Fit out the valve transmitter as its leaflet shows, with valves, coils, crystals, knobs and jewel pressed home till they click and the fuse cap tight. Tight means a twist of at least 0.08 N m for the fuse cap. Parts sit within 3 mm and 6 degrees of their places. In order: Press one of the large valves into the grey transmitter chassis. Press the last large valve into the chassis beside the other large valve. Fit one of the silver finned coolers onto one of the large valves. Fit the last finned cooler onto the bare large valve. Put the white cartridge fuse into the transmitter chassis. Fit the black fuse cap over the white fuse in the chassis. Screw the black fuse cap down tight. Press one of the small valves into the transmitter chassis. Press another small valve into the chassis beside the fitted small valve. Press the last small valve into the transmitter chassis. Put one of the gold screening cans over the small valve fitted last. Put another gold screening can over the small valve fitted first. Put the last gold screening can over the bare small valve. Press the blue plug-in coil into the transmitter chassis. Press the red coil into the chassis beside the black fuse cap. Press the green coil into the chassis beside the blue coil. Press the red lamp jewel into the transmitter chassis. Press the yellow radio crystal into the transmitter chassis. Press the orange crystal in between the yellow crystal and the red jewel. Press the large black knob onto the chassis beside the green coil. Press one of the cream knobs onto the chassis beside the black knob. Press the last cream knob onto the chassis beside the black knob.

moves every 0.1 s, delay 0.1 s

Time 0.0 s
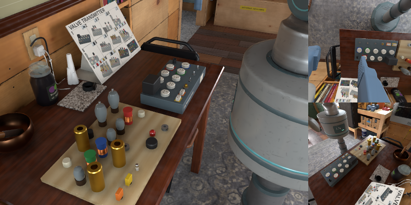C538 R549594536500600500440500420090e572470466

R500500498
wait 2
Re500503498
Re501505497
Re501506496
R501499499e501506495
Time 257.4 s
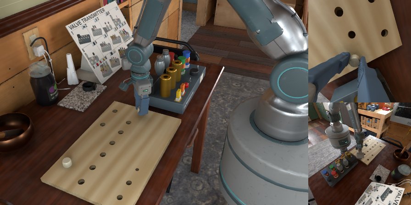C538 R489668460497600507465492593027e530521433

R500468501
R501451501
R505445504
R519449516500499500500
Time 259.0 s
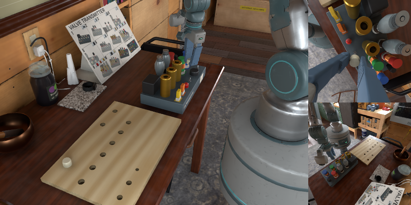C538 R541647509497600506457493590027e568509451

R502542501
R501524498
hold
R500501498
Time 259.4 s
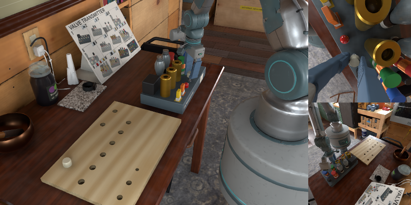C538 R541658510497600507457492590027e565515458

hold
hold
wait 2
R500501498
hold
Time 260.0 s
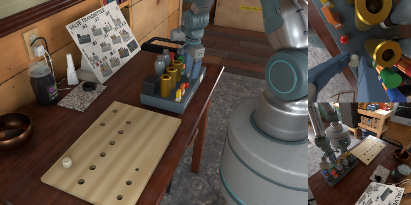C538 R541658510497600507457492590027e565515458

hold
R500500499
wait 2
R500501498
R500504498
R501507497
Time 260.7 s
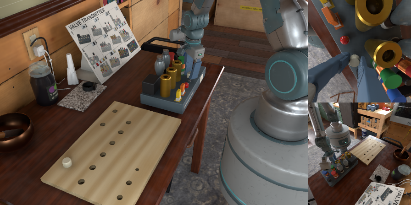C538 R541659509497600507457492590027e565515458

R501506498
hold
R500501498
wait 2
R501505499
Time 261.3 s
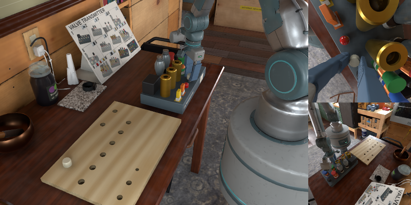C538 R541660509497600507457492590027e564516459

R501509499
R501510499
R501508499
R501505499
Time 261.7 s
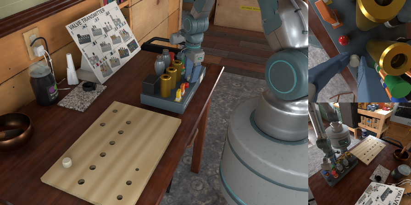C538 R541663509497600507457492590027e564518461

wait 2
R501504499
R501503500500500500515
R500503500500500500506
hold
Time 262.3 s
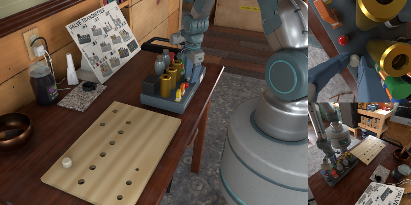C538 R541663510497600507457492590037e564518461

R500500499
R501497499
R500485499
R500471499
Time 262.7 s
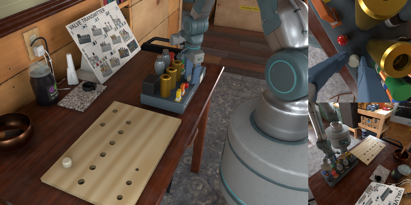C538 R541663510497600507457493590033e564517460

R501455500
R502446499
R494445491500499500500
R482453479500498500500
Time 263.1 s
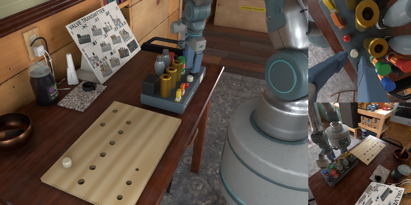C538 R541644510497600507457492590033e570506447

R468473465500496500500
R459492456500495500503
R454506453499494500500
R453510453499494500500
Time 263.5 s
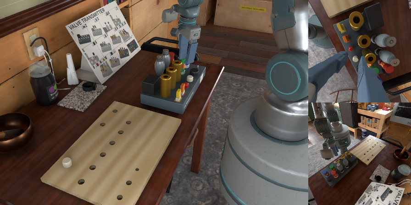C538 R528634496497600508452491587036e565501436

R454512451499495500500
R453513448500495501500
R452514449500495501500
R451514452499494501500
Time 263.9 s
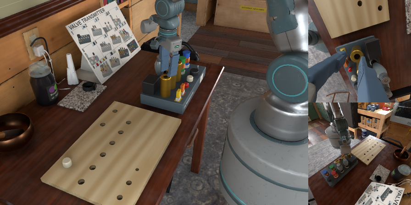C538 R506639474497600508445492583036e555502429

R450514454499494501500
R451515453499495501500
R452515452499495501500
R454516451499495501500
